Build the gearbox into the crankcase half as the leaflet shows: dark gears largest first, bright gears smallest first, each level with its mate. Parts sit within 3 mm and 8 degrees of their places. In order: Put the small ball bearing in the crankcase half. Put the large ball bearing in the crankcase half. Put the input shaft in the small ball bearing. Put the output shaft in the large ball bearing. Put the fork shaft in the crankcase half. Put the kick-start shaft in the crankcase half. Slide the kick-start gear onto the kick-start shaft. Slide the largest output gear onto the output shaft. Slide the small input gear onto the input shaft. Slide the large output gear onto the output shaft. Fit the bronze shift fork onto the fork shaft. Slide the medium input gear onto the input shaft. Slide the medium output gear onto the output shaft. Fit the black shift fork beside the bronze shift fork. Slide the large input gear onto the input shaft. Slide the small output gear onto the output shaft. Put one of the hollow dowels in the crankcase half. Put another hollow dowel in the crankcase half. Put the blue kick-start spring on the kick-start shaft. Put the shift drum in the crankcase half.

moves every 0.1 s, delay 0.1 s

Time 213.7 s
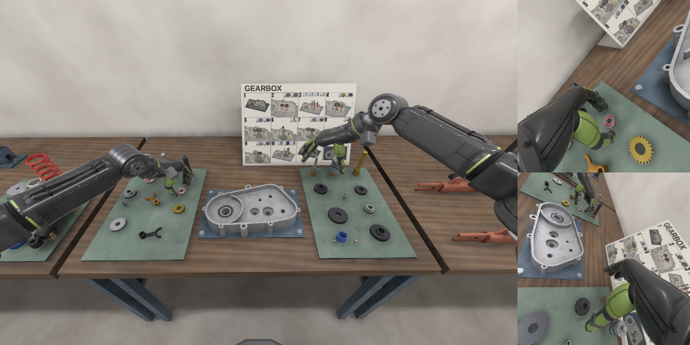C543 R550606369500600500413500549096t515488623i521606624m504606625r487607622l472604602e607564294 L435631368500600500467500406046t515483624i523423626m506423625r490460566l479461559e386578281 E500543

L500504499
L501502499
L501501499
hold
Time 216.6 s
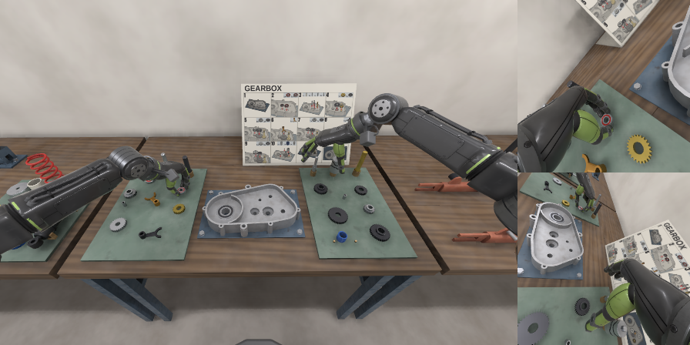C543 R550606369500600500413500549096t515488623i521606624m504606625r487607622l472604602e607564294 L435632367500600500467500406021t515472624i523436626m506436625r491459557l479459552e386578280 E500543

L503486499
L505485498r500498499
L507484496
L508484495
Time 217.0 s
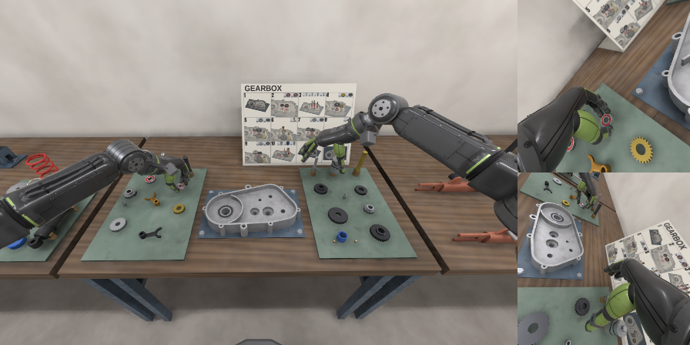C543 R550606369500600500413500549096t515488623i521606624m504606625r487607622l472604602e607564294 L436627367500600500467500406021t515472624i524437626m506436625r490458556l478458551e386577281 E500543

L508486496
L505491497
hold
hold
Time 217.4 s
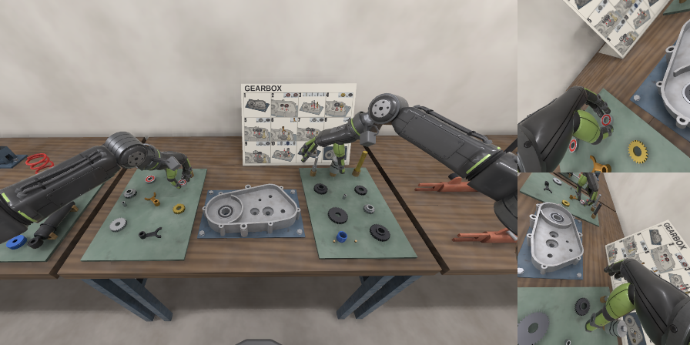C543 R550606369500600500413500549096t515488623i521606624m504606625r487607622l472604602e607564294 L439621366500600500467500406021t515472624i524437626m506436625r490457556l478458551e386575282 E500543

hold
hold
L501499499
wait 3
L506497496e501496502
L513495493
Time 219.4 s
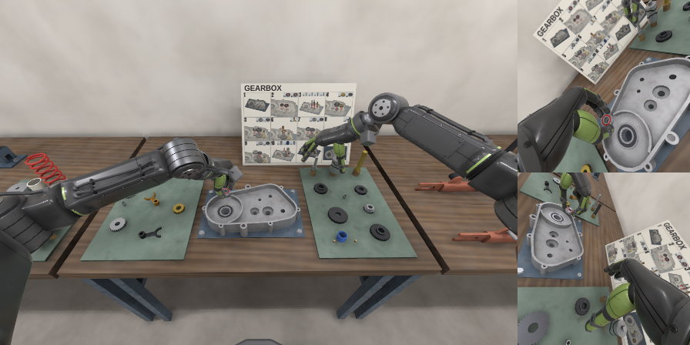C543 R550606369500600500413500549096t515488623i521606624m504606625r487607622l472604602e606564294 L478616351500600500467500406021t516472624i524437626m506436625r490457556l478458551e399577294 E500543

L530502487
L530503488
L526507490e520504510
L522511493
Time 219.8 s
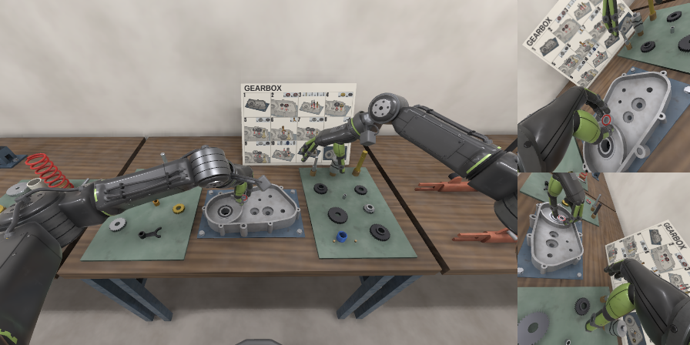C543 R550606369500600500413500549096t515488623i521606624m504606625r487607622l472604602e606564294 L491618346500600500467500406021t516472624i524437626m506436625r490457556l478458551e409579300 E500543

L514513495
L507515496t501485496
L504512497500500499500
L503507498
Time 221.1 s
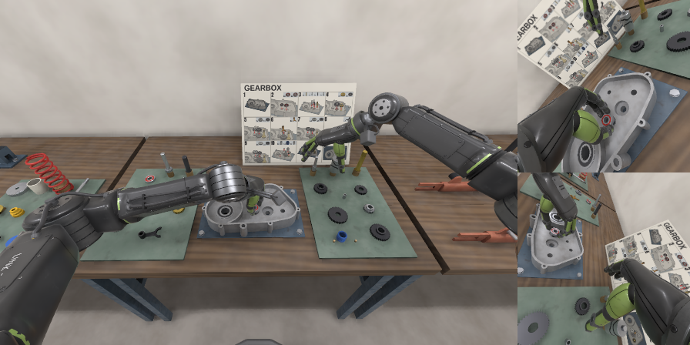C543 R550606369500600500413500549096t515488623i521606624m504606625r487607622l472604602e606564294 L498625344500600500467500406021t516472624i524437626m506436625r490457556l478458551e415584301 E500543

hold
hold
L499499499
hold
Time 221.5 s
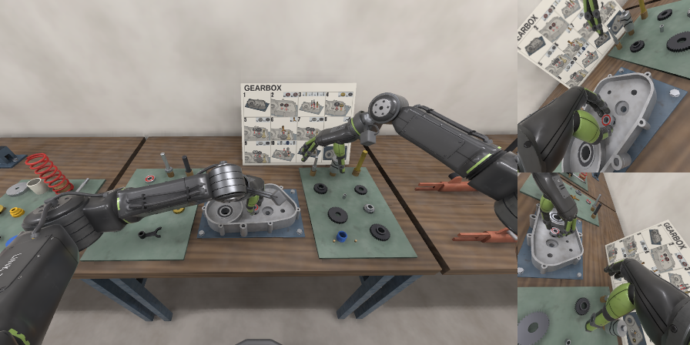C543 R550606369500600500413500549096t515488623i521606624m504606625r487607622l472604602e606564294 L498625344500600500467500406021t514472624i524437626m507435625r490457556l478458551e415584301 E500543

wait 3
L500500499t503485496m499506498
L500502498
L500503498
L500502498
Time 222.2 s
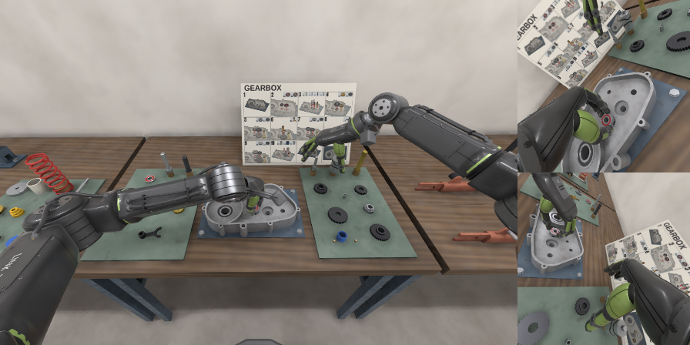C543 R550606369500600500413500549096t515488623i521606624m504606625r487607622l472604602e606564294 L498626344500600500467500406021t515472624i524437626m506436625r490457556l478458551e415584301 E500543

L500502498
hold
hold
hold
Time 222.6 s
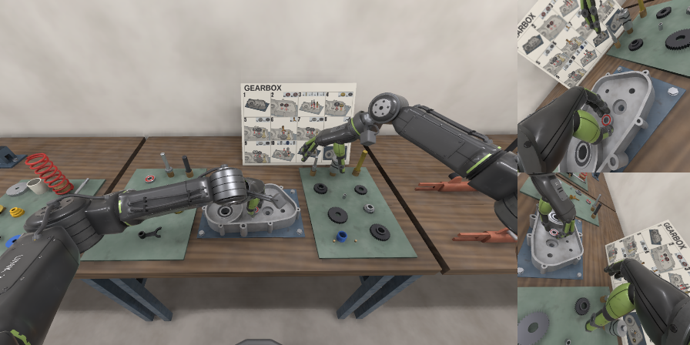C543 R550606369500600500413500549096t515488623i521606624m504606625r487607622l472604602e606564294 L498627343500600500467500406021t515472624i524437626m506436625r490457556l478458551e415585301 E500543

hold
hold
hold
hold
hold
hold
L499500499
hold
L499501499
hold
L499502499
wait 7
L499501499
L499500499
hold
L499499499
hold
hold
hold
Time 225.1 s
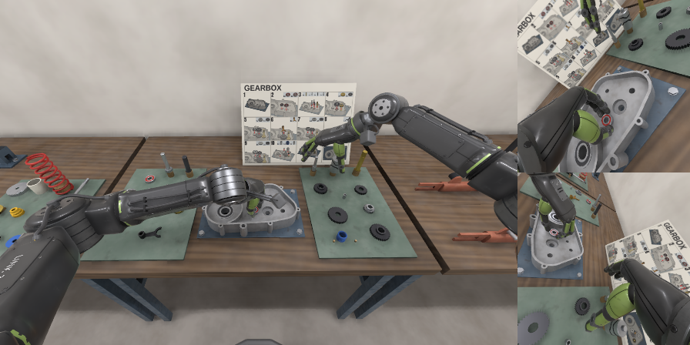C543 R550606369500600500413500549096t515488623i521606624m504606625r487607622l472604602e606564294 L498627343500600500467500406021t515472624i524437626m506436625r490457556l478458551e415585301 E500543

hold
hold
hold
hold
hold
L500498500
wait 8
L499499499
L498499499
L498500499
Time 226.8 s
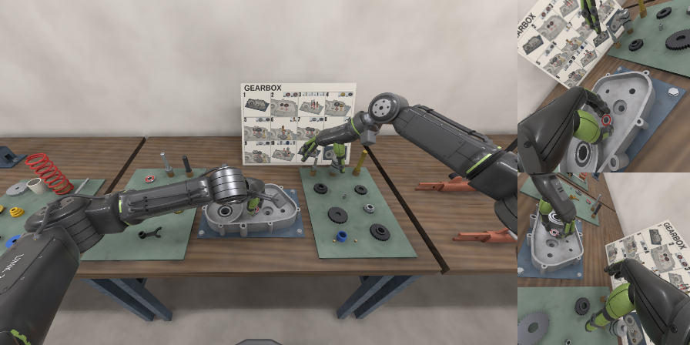C543 R550606369500600500413500549096t515488623i521606624m504606625r487607622l472604602e606564294 L498627344500600500467500406021t515472624i524437625m506436625r490457556l478458551e415585301 E500543

hold
L500500499
L500501499
hold
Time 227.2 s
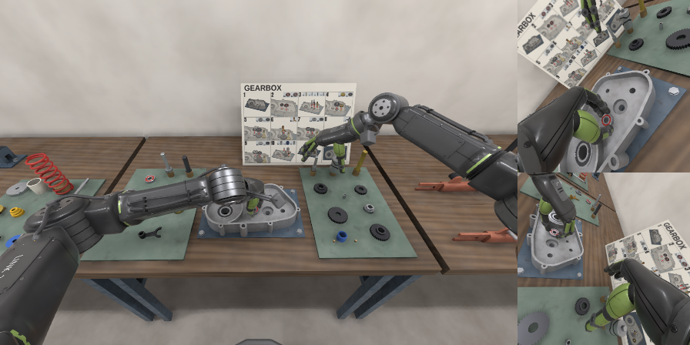C543 R550606369500600500413500549096t515488623i521606624m504606625r487607622l472604602e606564294 L498627344500600500467500406021t515472624i524437625m506436625r490457556l478458551e415585301 E500543

hold
hold
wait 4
Lt501492498i499505498m500503499
Lt500499500i500501500m500501500
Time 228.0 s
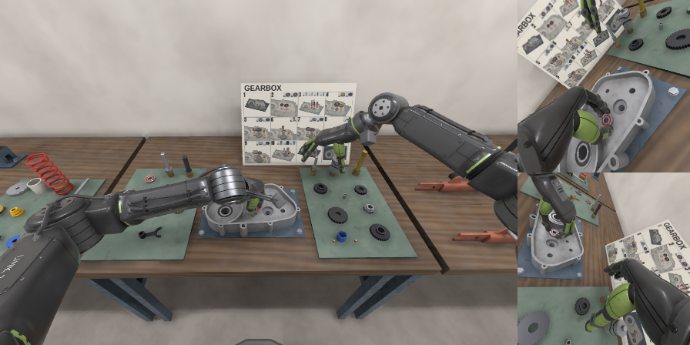C543 R550606370500600500413500549096t515488623i521606624m504606625r487607622l472604602e606564294 L498627344500600500467500406021t515472624i524437625m506436625r490457556l478458551e415585301 E500543

Lt500502500i500498500m500498500
L499501499t500504500i500496500m500496500
Lt500506500i500493500m500494500r500501502l500501501
Lt500506500i500493500m500495500r500502504l500502504
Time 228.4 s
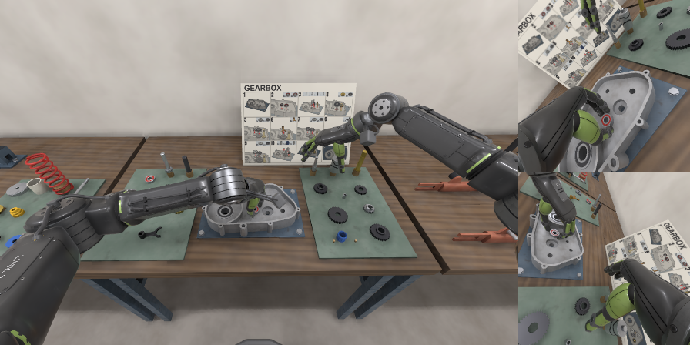C543 R550606370500600500413500549096t515488623i521606624m504606625r487607622l472604602e606564294 L498627344500600500467500406026t515474624i524434625m506432625r490457556l478458551e415585301 E500543

Li500494500m500498500r500501503l501503504
Lt500504500i500496500r500501506l501501505
hold
Ll500500503
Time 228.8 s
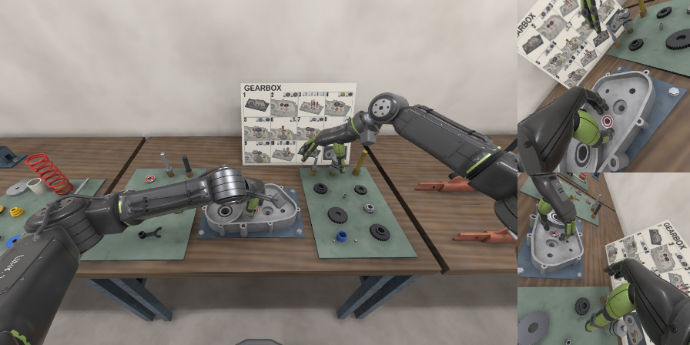C543 R550606370500600500413500549096t515488623i521606624m504606625r487607622l472604602e606564294 L498627344500600500467500406035t515478624i524427625m506429625r490459562l479461556e415585301 E500543

Lt500499500i500500499r500501503l500500503
L499500499t501493499i500503499m500503499r500500501l500500501
L499499499t501487498i500506499m500506498r500499498l500499498
L499497499t501486497i499506499m500506498r500500497l501500497
L500494499t499505501i500499501m500497501r500500502l500500501
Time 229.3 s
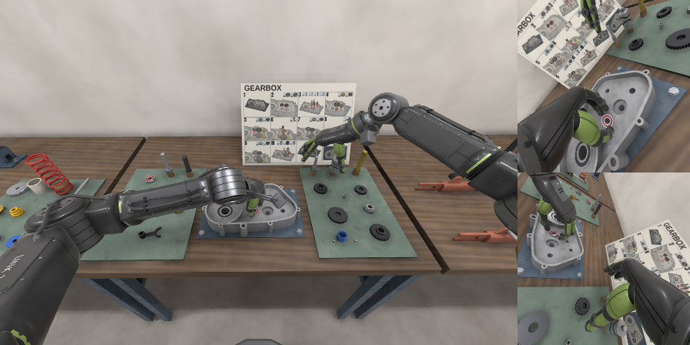C543 R550606370500600500413500549096t515488623i521606624m504606625r487607622l472604602e606564294 L498627344500600500467500406027t516473623i524430624m506432624r490459564l478460558e415585301 E500543

L500492499r500500502l500501503
L500492499r500500502l500500502
Lt500503501r500500501l500500501
L499498499
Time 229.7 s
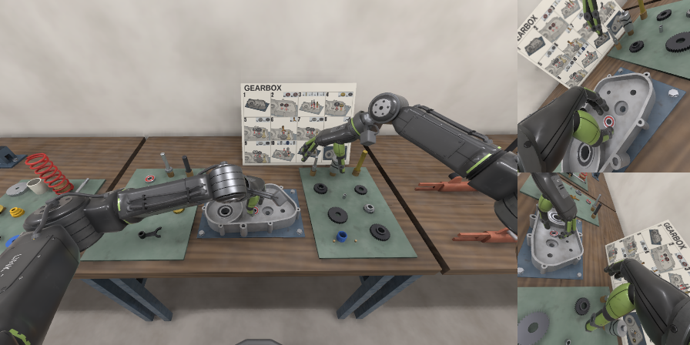C543 R550606369500600500413500549096t515488623i521606624m504606625r487607622l472604602e606564294 L498625344500600500467500406032t515476624i523429625m506430625r490459565l479461559e415584301 E500543

hold
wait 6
L497497498
L494495498t500496500i500504500m500504500
L492496498t501494499i500502500m500502500
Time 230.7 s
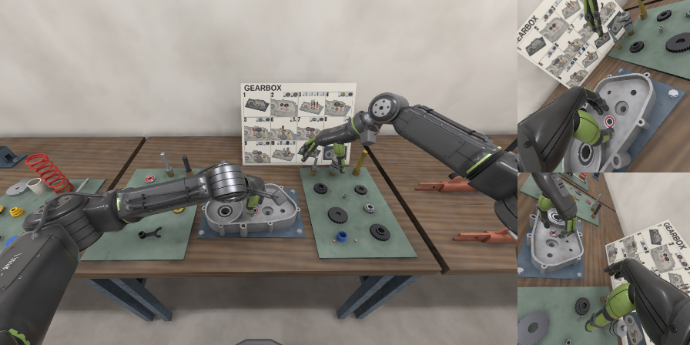C543 R550606369500600500413500549096t515488623i521606624m504606625r487607622l472604602e606564294 L498625343500600500467500406033t515477625i524429625m506429625r490459566l478461560e414584301 E500543

L492498498t500497500i500504500m500503500
L494501498t500495499
L498502499t500501500i501500500m500499500
L500503499t500501500i500501500m500501500
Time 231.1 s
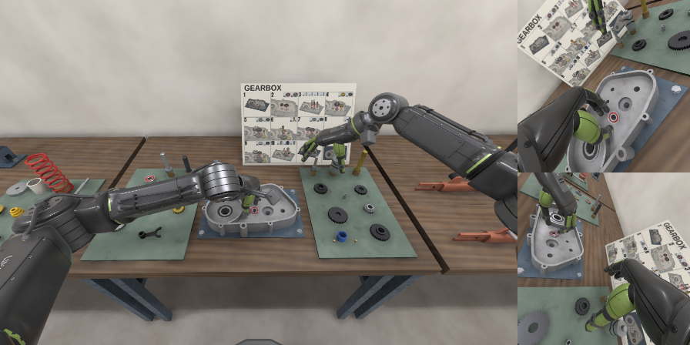C543 R550606369500600500413500549096t515488623i521606624m504606625r487607622l472604602e606564294 L495624343500600500467500406024t515472624i524433625m506433625r490459566l478461560e412583300 E500543

L500503499
L499502498i500501500
L499501498
L499502498e500498500
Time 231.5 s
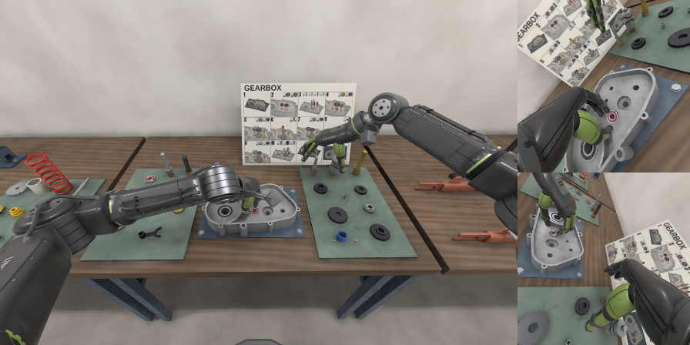C543 R550606369500600500413500549096t515488623i521606624m504606625r487607622l472604602e606564294 L495625343500600500467500406024t515473624i524434625m506433625r490459566l478461560e412584300 E500543

L499503499
L499503499
hold
hold
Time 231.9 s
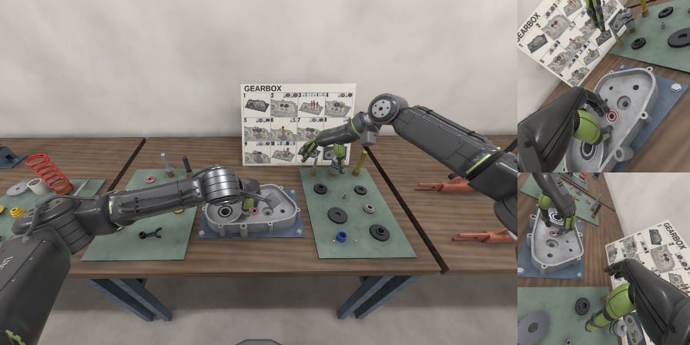C543 R550606370500600500413500549096t515488623i521606624m504606625r487607622l472604602e606564294 L495626343501600501467501406024t515473624i524434625m506434625r490459566l478461560e412584300 E500543

Li499500500
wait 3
Li500499501
hold
L498503498
Li501500500
L499504499
hold
L499504498
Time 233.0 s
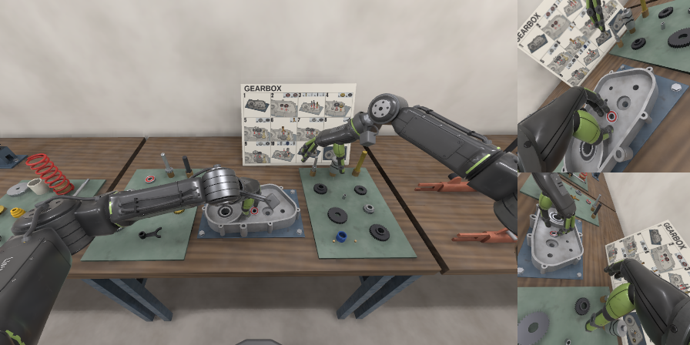C543 R550606370500600500413500549096t515488623i521606624m504606625r487607622l472604602e606564294 L495626343501600501467501406024t515473624i524434625m506434625r490459566l478461560e411584300 E500543

L497504498
L498504497
L499504497
hold
